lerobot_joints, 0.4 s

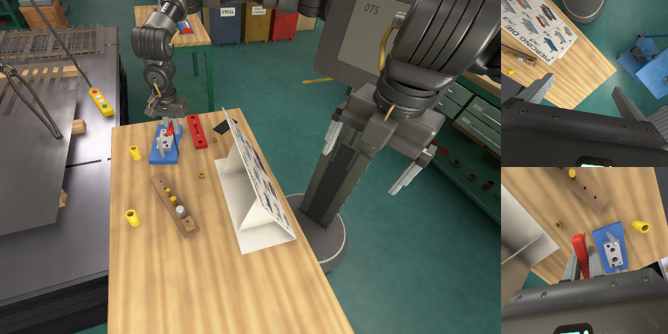R joints 88 54 -105 90 -73 -1 -93, 511 -445 1057, 0 0 -100, 62 -79 0, 15. L joints 122 17 -103 97 -83 30 168, 511 132 1339, 0 0 -100, 0 100 0, 110. Torso joints 945. Base. Camera 845 163 1635, -52 -40 -76, -67 74 6
{"right_j1.pos": 87.9, "right_j2.pos": 54.3, "right_j3.pos": -105.4, "right_j4.pos": 89.9, "right_j5.pos": -72.9, "right_j6.pos": -1.4, "right_j7.pos": -92.7, "right_grip.pos": 14, "left_j1.pos": 122.4, "left_j2.pos": 17.0, "left_j3.pos": -103.0, "left_j4.pos": 97.2, "left_j5.pos": -83.3, "left_j6.pos": 30.4, "left_j7.pos": 168.4, "left_grip.pos": 100, "t1.pos": 944.7, "forward.pos": 0.0, "left.pos": 0.0, "turn_left.pos": 0.0}

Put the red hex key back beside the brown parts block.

{"right_j1.pos": 89.3, "right_j2.pos": 44.2, "right_j3.pos": -108.5, "right_j4.pos": 85.8, "right_j5.pos": -70.7, "right_j6.pos": 0.7, "right_j7.pos": -99.2, "right_grip.pos": 0, "left_j1.pos": 122.0, "left_j2.pos": 17.2, "left_j3.pos": -103.0, "left_j4.pos": 97.6, "left_j5.pos": -83.1, "left_j6.pos": 30.0, "left_j7.pos": 168.7, "left_grip.pos": 100, "t1.pos": 947.9, "forward.pos": 0.0, "left.pos": 0.0, "turn_left.pos": 0.0}
